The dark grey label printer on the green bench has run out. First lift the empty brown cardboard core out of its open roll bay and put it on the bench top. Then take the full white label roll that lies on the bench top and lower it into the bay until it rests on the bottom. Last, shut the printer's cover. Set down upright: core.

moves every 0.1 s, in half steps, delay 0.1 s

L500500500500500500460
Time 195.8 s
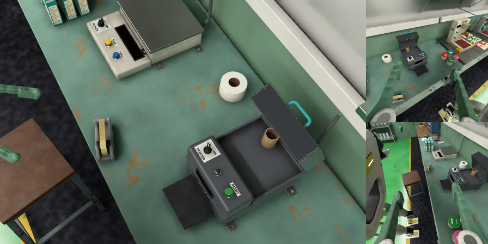C562 R501683232467550580590492542124e533672098 L428671340586550492487507401124e309688341

L514500505500498498460
L534498513498498499460
L559498523495496497500
L582498534495492495460
L593500538494490493467
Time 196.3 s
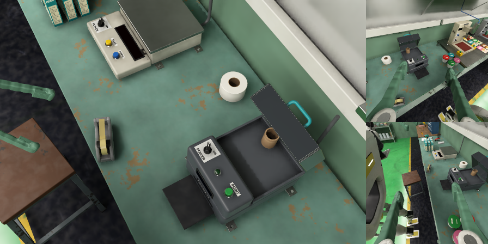C562 R501683232467550580590492542124e533672098 L437670344587548493489505401094e312685346

L597502535494488493500
L598504532494486493500
L598506534495486495500
L598508534497486495500
L600512532499484494500
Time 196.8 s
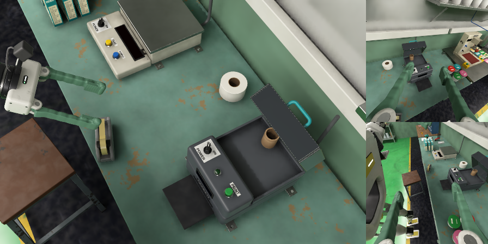C562 R501683232467550580590492542124e533672098 L464671353590545500500500400068e330676364

L599514530497482497500
L599516530497482497500
L601516528499480496500e613494545
L599518528500480498500
L599518526502480500500
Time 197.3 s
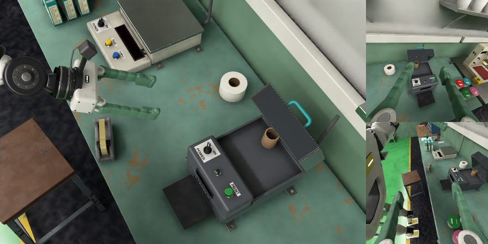C562 R501683232467550580590492542124e533672098 L491676361590542512515497401068e359674379

L598526524500480500500
L598524524500480500500
L598526524500480500500e613498502
L598526522502480501500e612496496
L598526522502480501500e612498488
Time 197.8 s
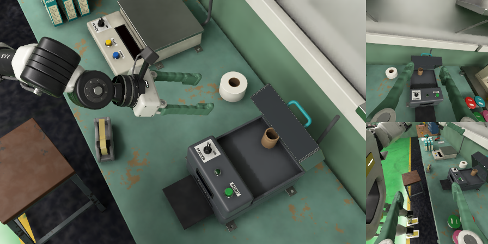C562 R501683232467550580590492542124e533672098 L518683368586543527532496405068e391674383

L598530522501480504500
L597530520501480504500
L593530519501482504500
L589530518501484504500
L578526517501486504500
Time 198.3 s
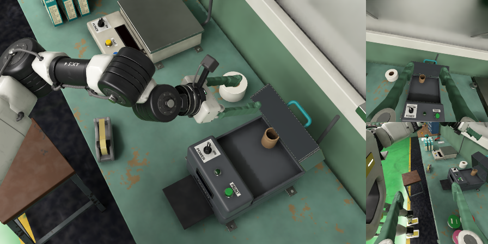C562 R502683232467550580590492542124e533672098 L544691374578547541547498412068e420674378

L565522514501488504500
L549516509501490504500
L533510509
L518506506500496500500
L505502503500498500500
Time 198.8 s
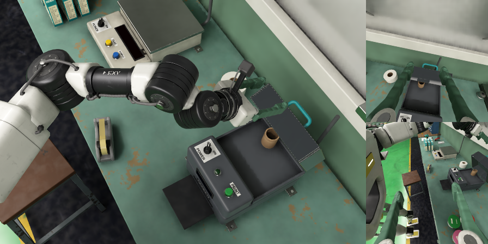C562 R502683232467550580590492542124e533672098 L559696377573550547554500416068e436674370

hold
L500498500
hold
R502504500 L502506500
R502516501499500502500e505516503 L502518500e503514503
R507534504497500505500e512532507 L502530501499500502500e508532506
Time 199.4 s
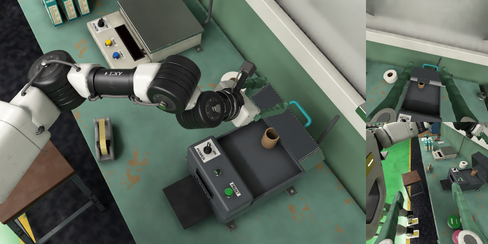C562 R502683232467550580590492542124e533672098 L559696377573550547555500416068e437674370

R510552506497500507500e514546509 L500540502e512548507
R512564507496500507500e514552507 L502540501e510552508
R512578506494500510500e514558507 L500550500e511560510
R512580506496500509500e514564507 L500548500e510562508
R507566504497500507500e510554506 L500538500e508550506
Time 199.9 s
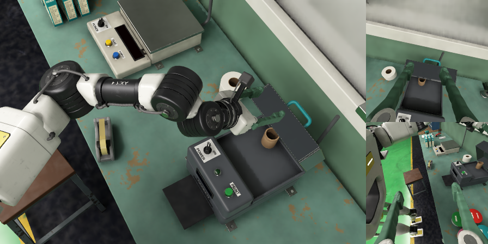C562 R504699233463551578591500542124e536685100 L559708377572551547554500416068e440687372

R505552503497500505500e507542504 L500532500e507538504
R505550503497500505500e507542504 L500534500e507540504
R505552503497500505500e507544504 L500536500e507544504
R505544503e507540504 L500528500e507538504
R504548501497500503500e507542504 L500532500e507540504
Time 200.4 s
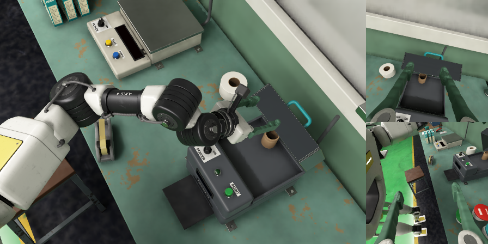C562 R506715234460551577590506542124e538698101 L559719377572551547555500416068e442700373

R502554501497500505500e507548504 L500538500e507546504
R502552501497500505500e507548503 L500538500e507546503
R504546501499500504500e505542503 L500534500e507542504
R504548501499500504500e505544503 L500536500e505542505
R502544501499500502500e507540504 L500534500e505538503
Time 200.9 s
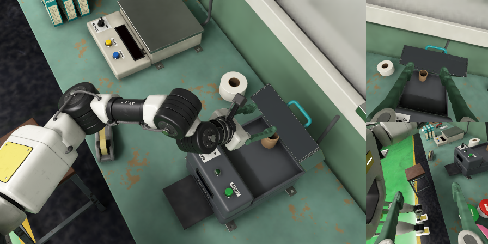C562 R507729235459551576590511542124e540710102 L559728377572551547555500416068e444712374

R502540501499500502500e505534505 L500532500e505534503
R502536501499500502500e505532503 L500532500e505532503
R502540501497500503500e505536503 L500534500e505538503
R502548501497500505500e507542504 L500540500e505546503
R503544503e505540503 L502536500e503540505
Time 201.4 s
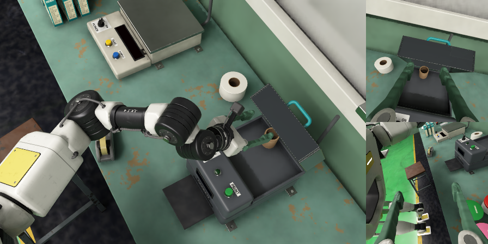C562 R508740235457551575590514542124e542721103 L559738377572551547555500416068e445722375

R505544503499500502500e504538501 L502536500e505538503
R504544501499500502500e505540503 L500536500e505542505
R504544501499500502500e505542503 L500536500e505542505
R504544501499500502500e505542503 L500536500502500500500e503538505
R503540503499500502500e507540503 L500532500e501532506
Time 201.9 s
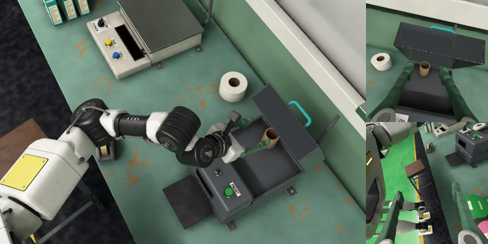C562 R509753236455551574589517542124e543732104 L559748377572551547554500416068e446733376

R502532501499500502500e507534504 L500524500500500498500e501524506
R502522501e505526503 L498516500e503516503
Re502514501 Le502506501
R500504500 L500500500
hold
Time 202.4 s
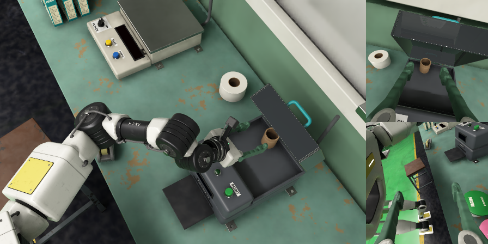C562 R509760236455551573589519542124e545740105 L559753377573550547554500416068e447739377

hold
hold
L510516508e493496504
L524532517e491498504
L534544523e493510504
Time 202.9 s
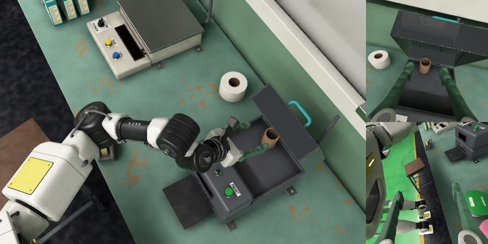C562 R509760236455551573589519542124e544740105 L560754378573550547554500416068e446738377

L541550525e500530500
L544554529e503544497
L544554529
L539548526
L534542523
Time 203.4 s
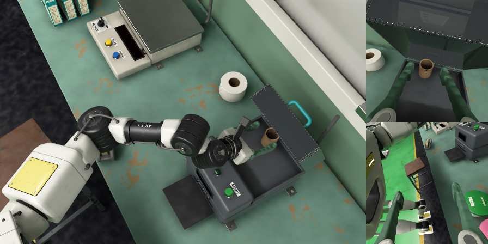C562 R509760236455551573589519542124e544740105 L571768385572551547555500416068e447745377

L529536518
R500500500 L524530515
L519524512
L514518509
L507510504
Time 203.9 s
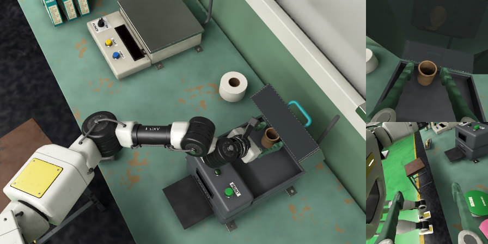C562 R509760236455551573589519542124e544740105 L578777390572550547555500416068e449749375

hold
hold
L500500502502500500473
hold
L500500500
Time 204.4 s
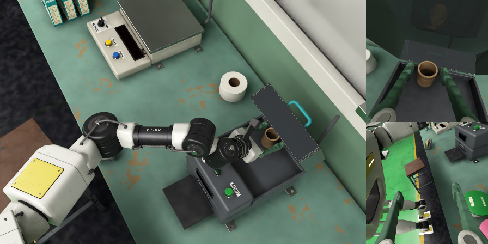C562 R509760236455551573589519542124e544740105 L579778391573550547554500416066e449749375

hold
hold
hold
hold
L500500500500500500495
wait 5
L490482492
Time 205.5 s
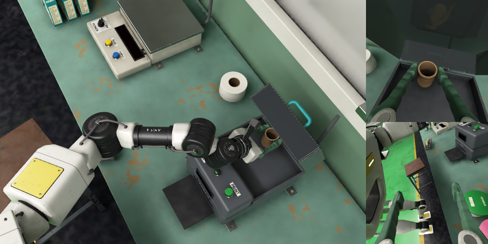C562 R509760236455551573589519542124e544740105 L579778391573550547554500416045e449749375

L478462485
L462448476
L448446469
L435448478
L429452496499498502500
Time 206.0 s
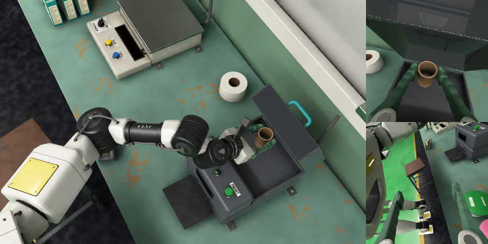C562 R509760236455551573589519542124e544740105 L570766385573549547554500416045e446746377

L420468527
L414484553499498502500
L414498570498498500500
L415506573
L418518573500498500500e399502524
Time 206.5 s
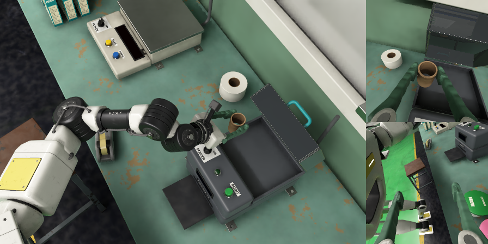C562 R509760236455551573589519542124e544740105 L547761396572549548556500417045e430744384

L422532570500498502500e398510520
L430552562500498500500e404520510
L442574551
L460588538
L473594525500500500500
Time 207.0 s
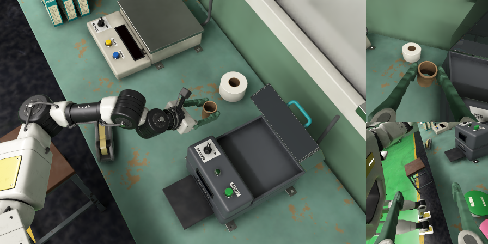C562 R509760236455551573589519542124e544740105 L529774413571550550557500418045e403749389

L486586511
L495570503
L496552501
L498536500
L500518500
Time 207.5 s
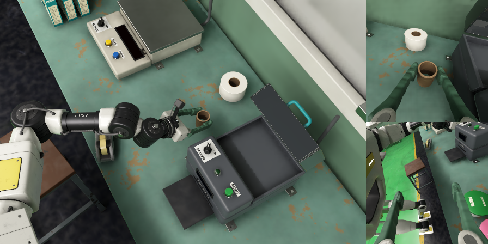C562 R509760236455551573589519542124e544740105 L526794415571550550557500418045e394756388

R500500500
hold
hold
L500510500
L500522500
L500526500
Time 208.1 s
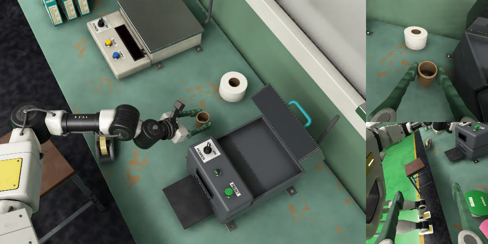C562 R509760236455551573589519542124e544740105 L526796415571550549557500418045e394757388

L500522500500500500529
L500512500
hold
hold
hold
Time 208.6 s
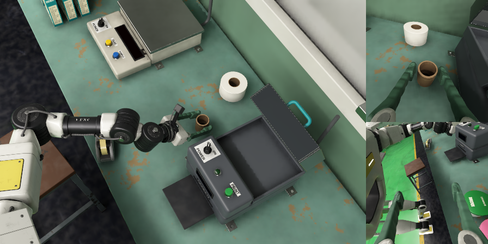C562 R509760236455551573589519542124e544740105 L526800415571550549557500418062e393759387

hold
hold
hold
L495480497
L493458496
L493438496e501470506
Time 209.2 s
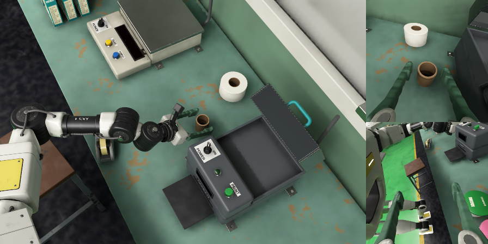C562 R509760236455551573589519542124e544740105 L525797415571550550557500418074e393758387

L496430499498498500540
L514438523497496505540
L534458548496494507540
L550480566492490508540
L557496575492490510538
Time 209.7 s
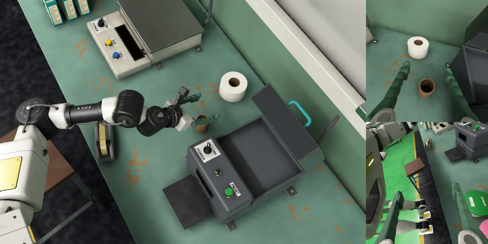C562 R509760236455551573589519542124e544740105 L529783421568553551560500420093e400752389

L557502575492490510500
L556504573494490510500
L553502570496490507500
L548502563496490507500
L540502556496490507500
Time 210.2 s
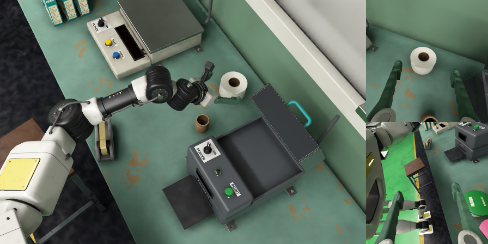C562 R509760236455551573589519542124e545740105 L544783441558563552567499425124e424749386

L536502549497492507500
L528502539499494504500
L520500526499496502500
L510502516
L504500507502498500500
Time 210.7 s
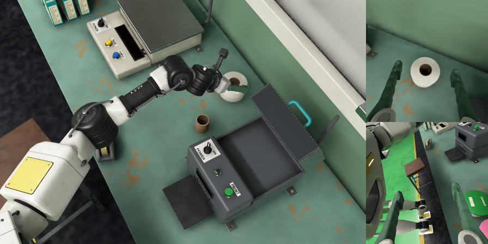C562 R509760236455551573589519542124e544740105 L552784451553567552570499429124e444742379

hold
L500500500
hold
L503514503
L508532508
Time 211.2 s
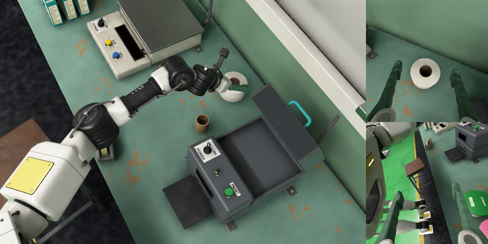C562 R509760236455551573589519542124e544740105 L552784452553567553571500429124e445742378

L513546511
L515550513
L513546511
L511540510
L508532508
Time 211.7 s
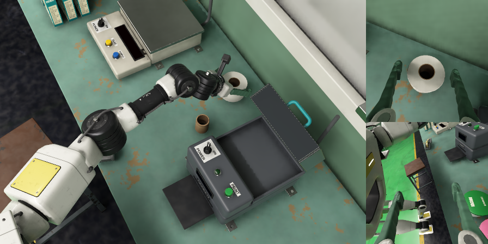C562 R509760236455551573589519542124e544740105 L555796455553567552571500429124e450745375

L508526506
L503516505
hold
hold
L500498500500500500466
L500500500
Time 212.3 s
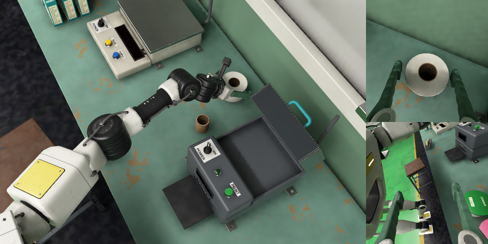C562 R509760236455551573589519542124e544740105 L556801456553567553571500429124e454747372

hold
hold
hold
hold
hold
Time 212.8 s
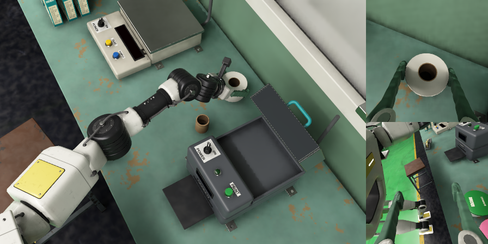C562 R509760236455551573589519542124e544740105 L556801456553567553571500429101e454747372

hold
hold
hold
L500474500
L500448500
L499418496
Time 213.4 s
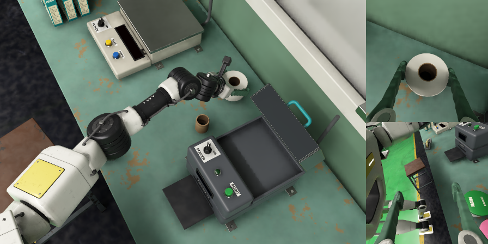C562 R509760236455551573589519542124e544740105 L557798456553567553571500429101e454746372

L496404491
L489398480500502500500
L483408469500506500500
L473428457500508500500
L468446444498510500500
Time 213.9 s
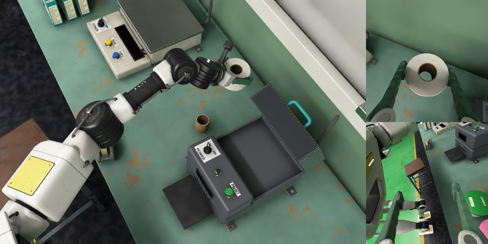C562 R509760236455551573589519542124e544740105 L554773451554566552569500427101e448736376

L466460432498510500500
L460472419498512500500
L460482409498514500500
L469486403498514500500
L484490397499514502500
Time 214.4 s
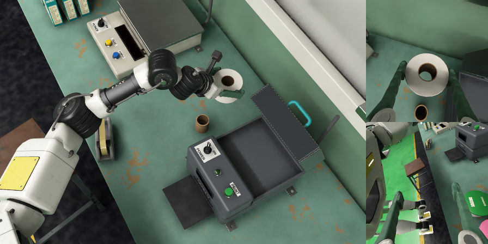C562 R509760236455551573589519542124e544740105 L544764430559566546561500421101e432738384

L501492399499512502500e494484501
L515496404498510500500e498466500
L524496408498508500500e509454496
L531498413499506502500e522450491
L540496417498506500500e533454484
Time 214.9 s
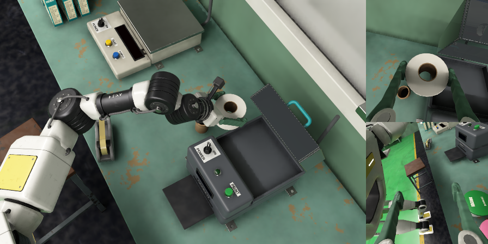C562 R509760236455551573589519542124e544740105 L546763404563566540554500416101e429733385

L542500418498506500500e540460478
L545500420500506500500e546472477
L545500422e549468474
L545502428500504500500e547470471
L543506439e547486473
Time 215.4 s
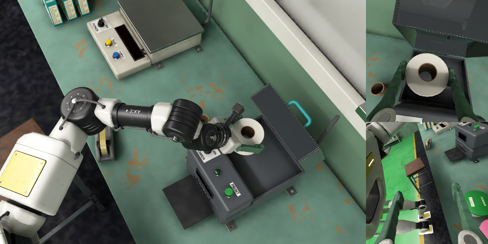C562 R509760236455551573589519542124e545740105 L559763382565567537550500414101e441723379

L538520462500504500500e537504481
Re500500500 L535530484
L531534501e519520492
L529528510
L519536512
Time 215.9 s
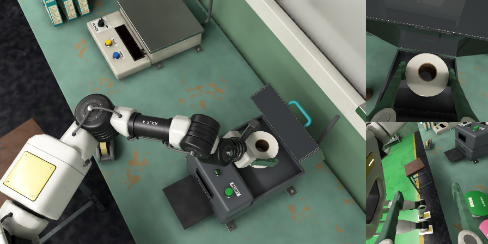C562 R509760236455551573589519542124e544740105 L569770376565567536548500412101e450722374

L517518510
L507510504
hold
hold
hold
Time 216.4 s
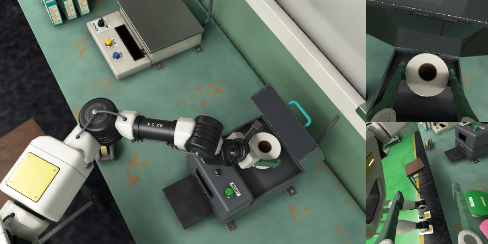C562 R509760236455551573589519542124e545740105 L572774378565567536548500412101e452726373

L502512501
L502522501
L502524501
L502518501500500500523
L500512500
